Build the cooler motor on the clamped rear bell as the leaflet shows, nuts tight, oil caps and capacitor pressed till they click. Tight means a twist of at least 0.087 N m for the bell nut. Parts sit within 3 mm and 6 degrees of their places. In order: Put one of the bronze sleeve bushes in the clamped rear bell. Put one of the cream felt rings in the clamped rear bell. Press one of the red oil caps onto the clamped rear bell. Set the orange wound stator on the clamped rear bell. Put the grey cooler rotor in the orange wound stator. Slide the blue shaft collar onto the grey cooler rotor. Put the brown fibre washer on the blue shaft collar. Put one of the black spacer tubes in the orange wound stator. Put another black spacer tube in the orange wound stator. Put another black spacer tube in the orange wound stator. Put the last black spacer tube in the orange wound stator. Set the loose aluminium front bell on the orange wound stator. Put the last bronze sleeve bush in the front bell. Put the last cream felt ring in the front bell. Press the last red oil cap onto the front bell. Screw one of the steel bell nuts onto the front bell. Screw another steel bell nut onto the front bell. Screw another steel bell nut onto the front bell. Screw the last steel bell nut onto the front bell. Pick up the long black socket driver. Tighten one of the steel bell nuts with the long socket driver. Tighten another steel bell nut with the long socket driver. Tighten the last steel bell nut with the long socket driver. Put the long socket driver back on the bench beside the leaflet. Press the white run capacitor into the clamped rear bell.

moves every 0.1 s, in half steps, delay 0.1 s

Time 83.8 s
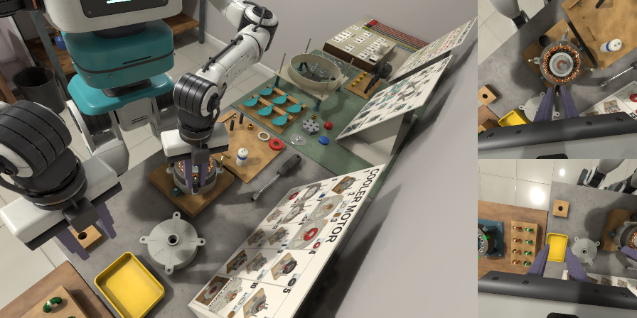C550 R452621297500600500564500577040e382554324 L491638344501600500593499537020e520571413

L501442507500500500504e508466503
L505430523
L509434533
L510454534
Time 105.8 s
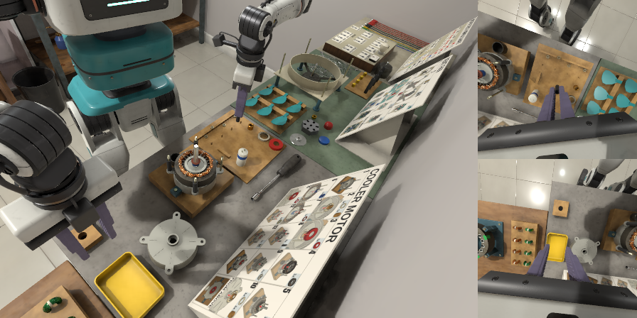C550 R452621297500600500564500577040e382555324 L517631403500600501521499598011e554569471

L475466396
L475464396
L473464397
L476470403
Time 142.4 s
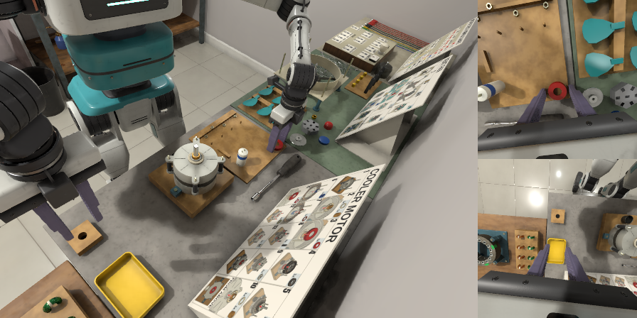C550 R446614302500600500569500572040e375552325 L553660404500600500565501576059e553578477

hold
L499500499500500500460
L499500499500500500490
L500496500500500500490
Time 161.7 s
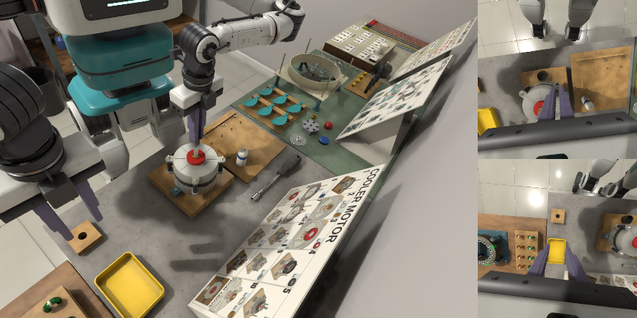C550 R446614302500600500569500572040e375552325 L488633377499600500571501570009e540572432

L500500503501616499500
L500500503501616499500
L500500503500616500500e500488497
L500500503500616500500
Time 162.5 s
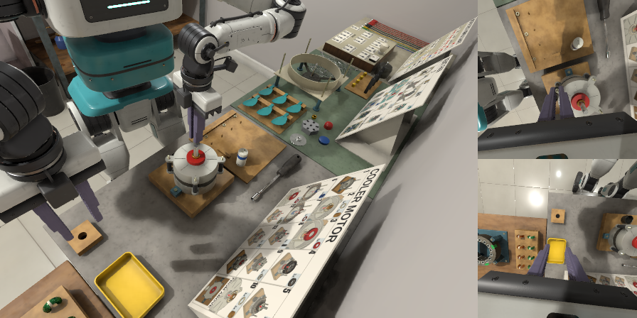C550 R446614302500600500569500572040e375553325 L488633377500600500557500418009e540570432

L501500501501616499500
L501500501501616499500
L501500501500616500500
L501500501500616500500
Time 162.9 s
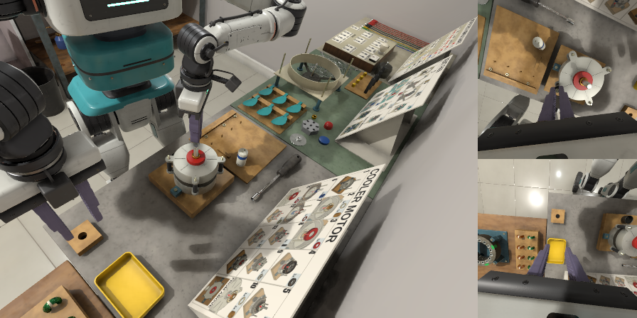C550 R446614302500600500569500572040e375553325 L488633377500600501473501404009e539568432

L501500501500614500500
L501500501500614500500e503494503
L501500501500614500500
L501500501500616500500
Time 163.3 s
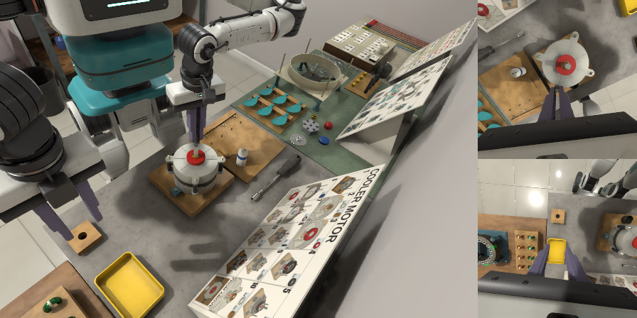C550 R446614302500600500569500572040e375553325 L488633378500600500409500459009e540568432

L500500500500616500500
L500500500500606500515e501494501
L500500500500566500507
L500500500500524500500
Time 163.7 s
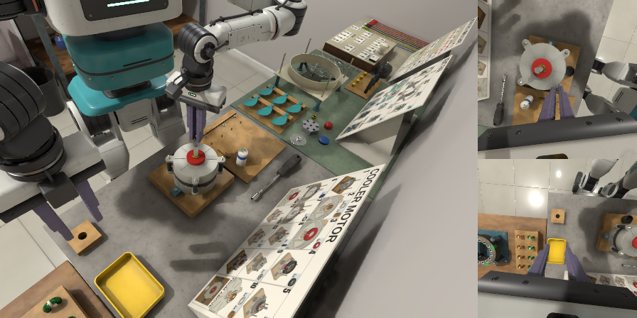C550 R446614302500600500569500572040e375552325 L488633377500600500409500541009e540568432

hold
L500500500500492500500
L500500500500450500500
L500500500500408500500
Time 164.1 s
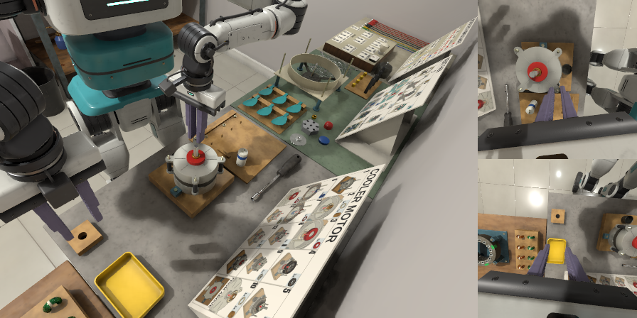C550 R446614302500600500569500572040e375552325 L488633378500600500413500549016e540567432

L500500500500388500500e500500500
L500500500500384500500
L500500500500386500500
L500500500500386500500e500502500
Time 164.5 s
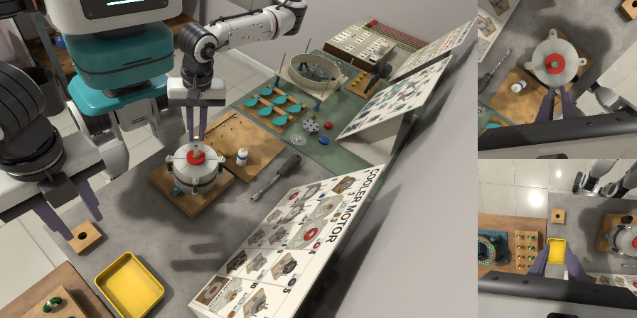C550 R446614302500600500569500572040e375552325 L488633378500600500404500473016e540568432

L500498500500384500500
L500498500500384500500
L500500500500386500500e500502500
L500500500500386500500
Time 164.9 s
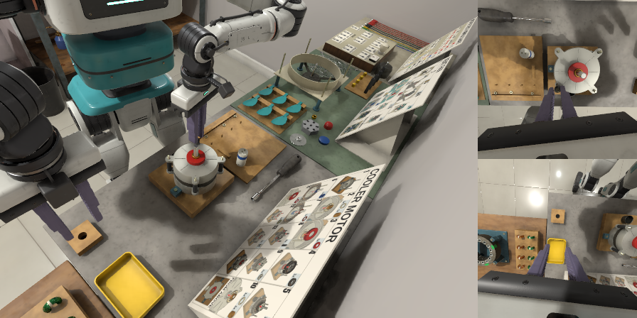C550 R446614302500600500569500572040e375552325 L488633378500600500449500414016e540569432

L500500500501386501500
L500500500501386501500e500502500
L500502500501384499500
L500500500501384499500
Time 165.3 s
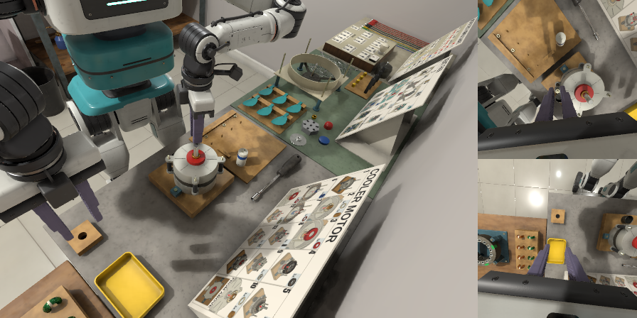C550 R446614302500600500569500572040e375552325 L488633378499600500542500409016e540569432

L500500500500386500500
L500500500500386500500e501500501
L500500500500386500500
L500500500500386500500
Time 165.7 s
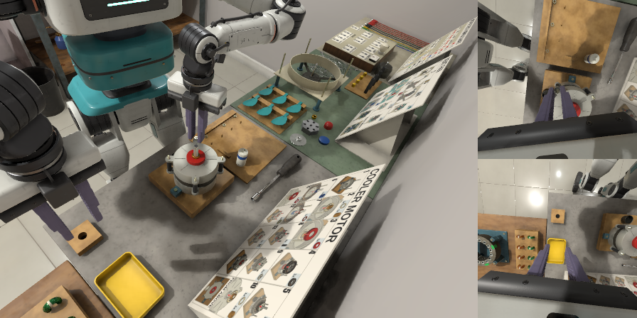C550 R446614302500600500569500572040e375553325 L488633378500600500597500474016e540570432

L499500501500384500500
L500500500500384500500e500502500
L500500500500386500500
L500500500500386500500
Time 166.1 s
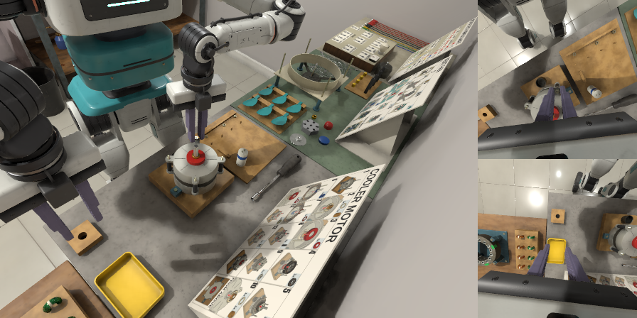C550 R446614302500600500569500572040e375553325 L488633378500600500582500558016e540571432

L500500500500386500500
L500500500500394500484e501500501
L500500500499434501500
L500500500499476501500
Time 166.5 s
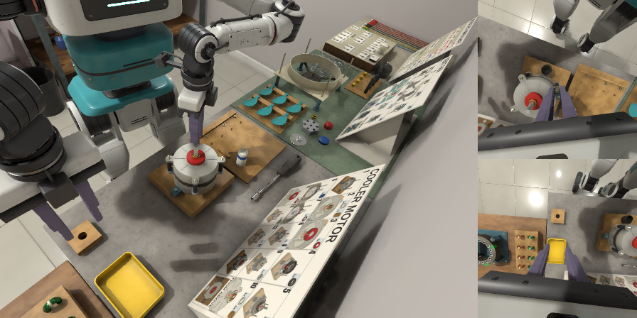C550 R446614302500600500569500572040e375553325 L488633378500600500511500599016e539572432

L500500500500496500500
hold
hold
hold
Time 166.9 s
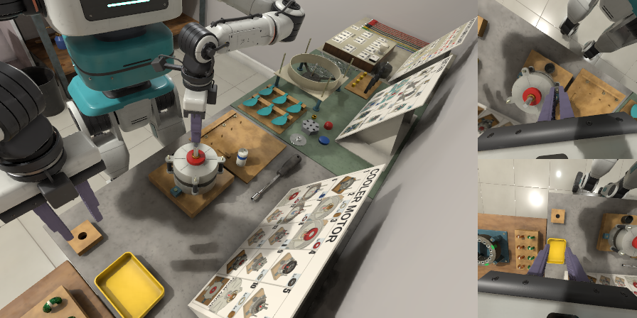C550 R446614302500600500569500572040e375553325 L488633377500600499500501600009e540572432

hold
L499500501500548500500
L499500501500598500500
L500500503500614500500
L500500503500616500500
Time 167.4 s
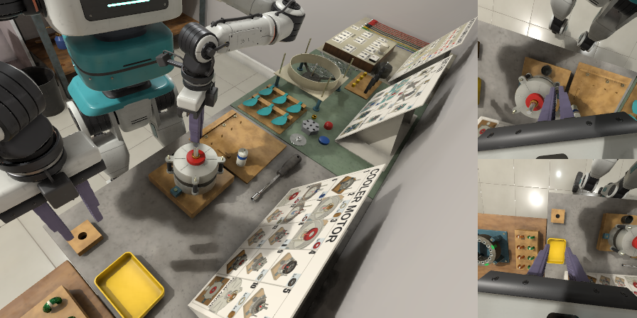C550 R446614302500600500569500572040e375553325 L488633377500600499535501594009e540572432

L500500503501616499500e500488497
L500500503501616499500
L500500503501616499500
L500500503500616500500
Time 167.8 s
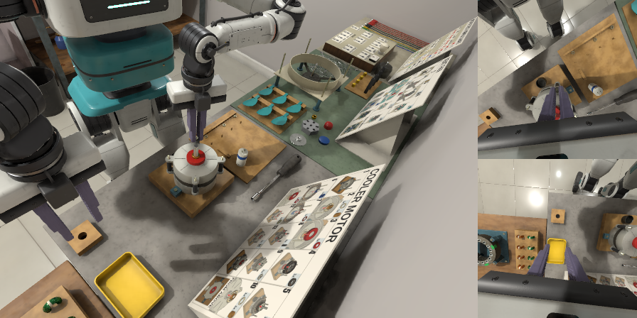C550 R446614302500600500569500572040e375553325 L488633377500600499590501543009e540571432

L500500503501616501500
L500500503501616499500e499492499
L500500503501616499500
L500500503501616499500
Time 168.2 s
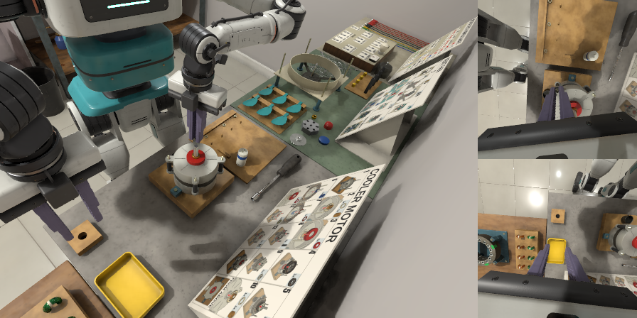C550 R446614302500600500569500572040e375552325 L488633377499600500586500449009e540570432

L500500503500616500500
L501500501500616500500
L501500501500616500500e500490497
Re500504500 L501500501501616499500
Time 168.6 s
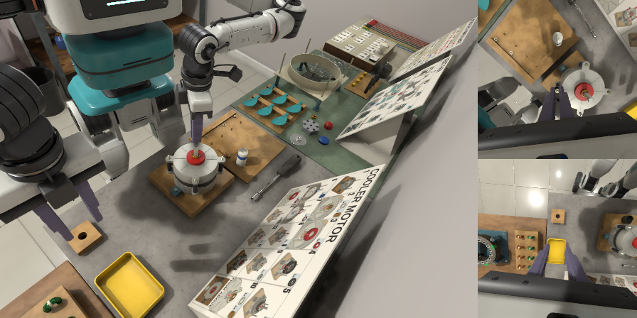C550 R446614302500600500569500572040e375552325 L488633377500600500527500404009e540570432

L501500501501616499500
L501500501500616500500
L501500501500614500500
L501500501500614500500
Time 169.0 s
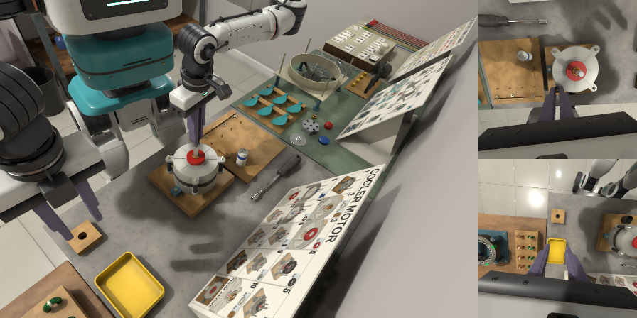C550 R446614302500600500569500572040e375553325 L488633377500600500443500418009e540567432

L501500501500614500500
L501500501500614500500
L501500501500616500500
L501500501500608500514
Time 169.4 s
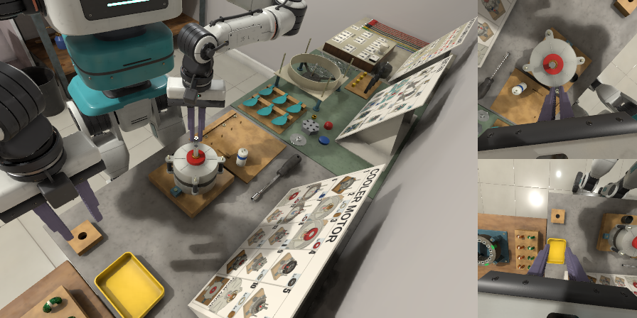C550 R446614302500600500569500572040e375553325 L488633377500600500400500501009e540568432

L501500501500566500507e500494500
L501500501501522499500
L501500501501504499500
L499500499500492500500
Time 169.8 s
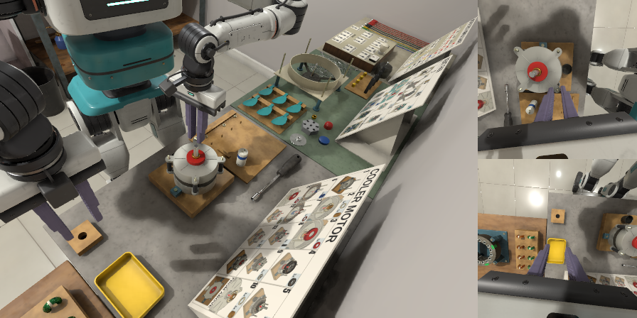C550 R446614302500600500569500572040e375552325 L488634378500600500414500551016e540567432

L499500499500450500500
L500500500500408500500
L500500500500390500500
L500500500500386500500e501500501
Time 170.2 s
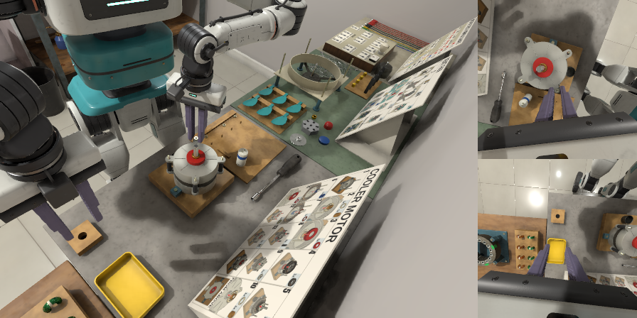C550 R446614302500600500569500572040e375553325 L488633378500600500401500517016e540568432

L500500500500384500500
L500500500500384500500
L500500500500386500500e499502499
L500500500501386499500
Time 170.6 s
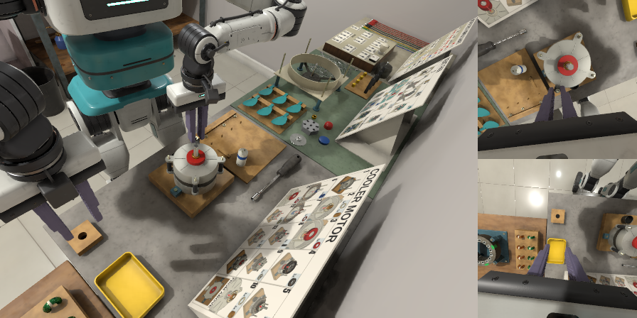C550 R446614302500600500569500572040e375553325 L488634378500600500424500436016e540569432

L500500500501384499500
L500500500500384500500e501498501
L500500500500386500500
L500498500500386500500
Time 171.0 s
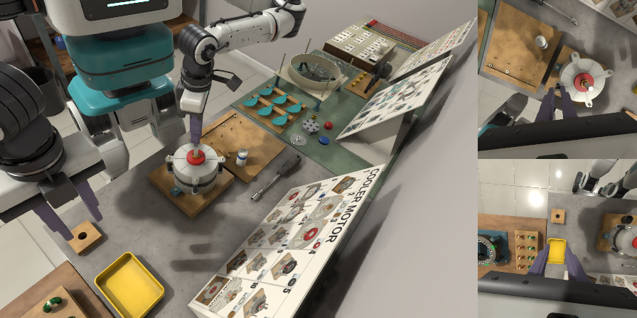C550 R446614302500600500569500572040e375553325 L488634378500600501500501400016e540569432

L500500500500386500500
L500500500501386499500
L500500500501384499500
L500500500500384500500e501498501
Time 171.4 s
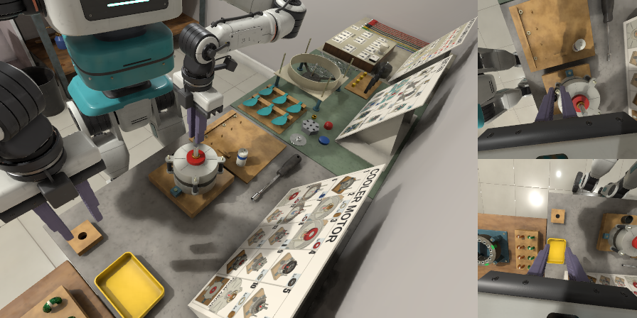C550 R446614302500600500569500572040e375553325 L488633378500600500576500436016e540570432

L500500500500386500500
L500500500500386500500
L497500500500386500500
L500500500500386500500
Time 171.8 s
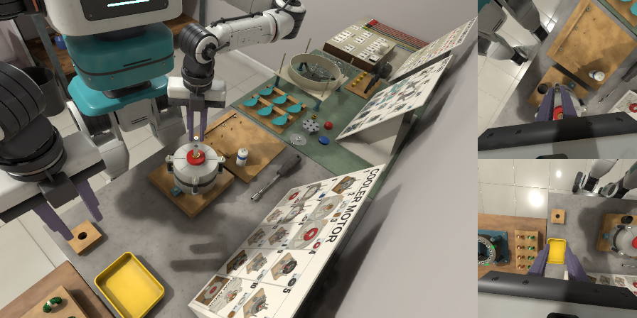C550 R446614302500600500569500572040e375553325 L488633378500600500598500517016e540571432

L500500500500384500500e500500500
L500500500500384500500
L500500500500386500500
L500500500500394500484
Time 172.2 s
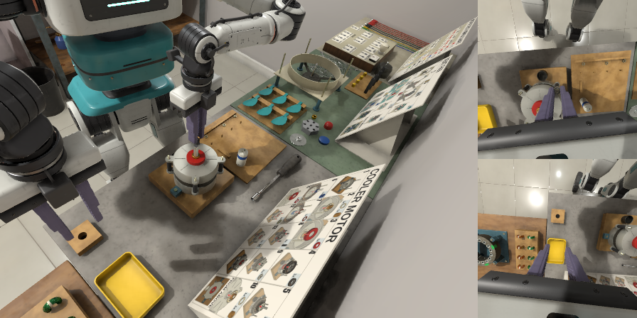C550 R446614302500600500569500572040e375553325 L488633378500600500550500587016e540571432

L500500500500434500500
L500500500499476501500
hold
hold
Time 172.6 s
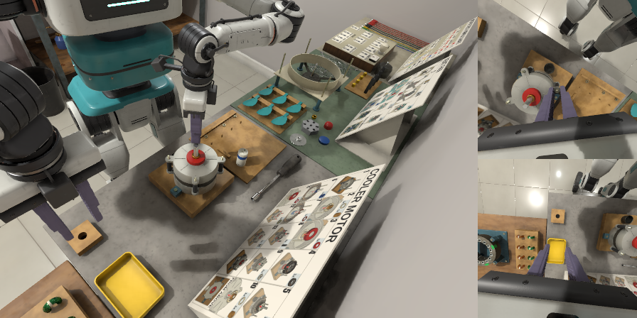C550 R446614302500600500569500572040e375553325 L488633378500600499500501600016e540573432

hold
hold
hold
L499500501501550499500
L499502501501598499500
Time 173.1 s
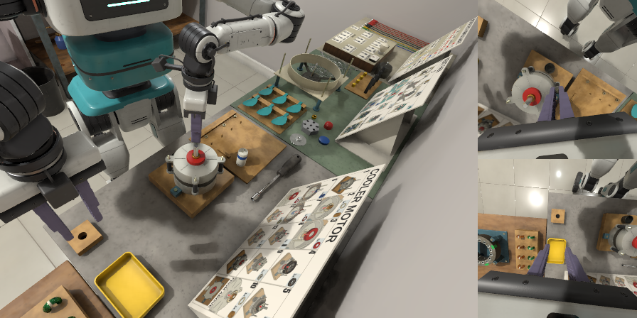C550 R446614302500600500569500572040e375553325 L488633377500600499500501600009e540573432

L499500501500614500500e501492501
L500500503501614501500
L500500503500616500500
L500500503500616500500
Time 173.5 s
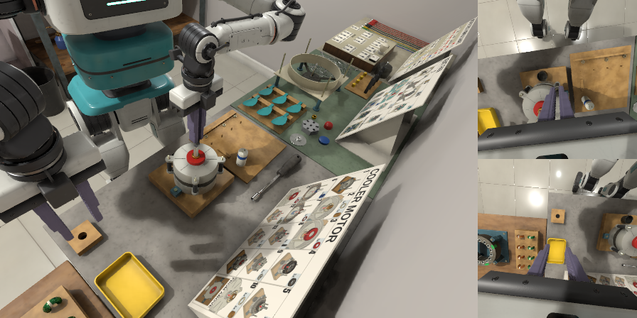C550 R446614302500600500569500572040e375552325 L488633377499600499571501570009e540572432

L500502503501616499500e500490497
L500502503501616499500
L500500503501616499500
L500500503501614499500
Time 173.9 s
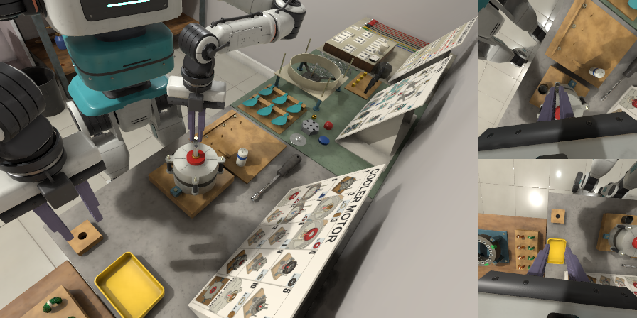C550 R446614302500600500569500572040e375553325 L488633377499600500599501490009e540570432

L500500503500614500500
L500500503500616500500e501492501
L500500503501616499500
L501502501501616499500
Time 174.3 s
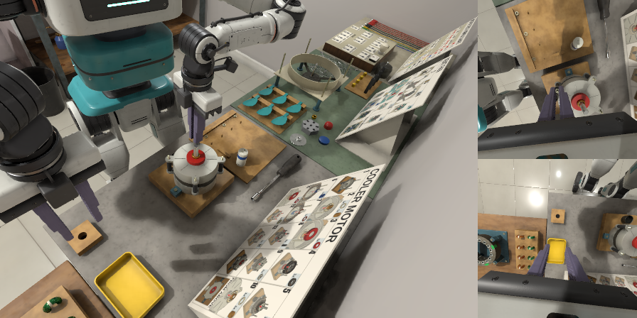C550 R446614302500600500569500572040e375553325 L488633377499600500565500424009e540570432

L501502501501616499500
L501502501500614500500
L501502501500614500500e503494503
L501500501500614500500
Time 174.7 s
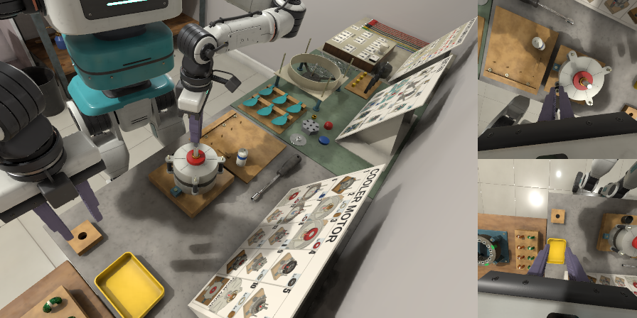C550 R446614302500600500569500572040e375552325 L488634377500600500473500404009e539569432

L501500501500614500500
L501500501500616500500
L501502501500616500500
L501502501500614500500e500494500
